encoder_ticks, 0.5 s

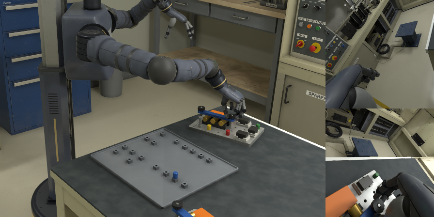R joints 87 43 -101 99 48 -66 79, 617 -201 73, 1 0 -100, 98 -19 1, 21, tips 7 27 123, 24 62 125, 6 64 125, -10 41 61, -21 40 55. L joints 50 68 -19 135 71 -101 50, 423 294 256, 0 0 -100, -100 0 0, 96, tips 15 12 123, 21 -106 124, 4 -106 125, -12 -107 122, -28 -104 102. Torso joints 560. Base. Camera 277 -1794 802, 4 91 -41, 100 -3 3
3043,2542,897,3173,2596,1300,2952,21,7,27,123,24,62,125,6,64,125,-10,41,61,-21,40,55,2613,2825,1827,3588,2855,899,2613,96,15,12,123,21,-106,124,4,-106,125,-12,-107,122,-28,-104,102,560,0,0,2048

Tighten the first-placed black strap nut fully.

3008,2401,946,3058,2620,978,3335,0,22,56,113,21,46,119,6,50,119,-10,41,57,-21,40,52,2605,2829,1828,3589,2853,906,2612,96,15,12,123,21,-106,124,4,-106,125,-12,-107,122,-28,-104,102,562,0,0,2047
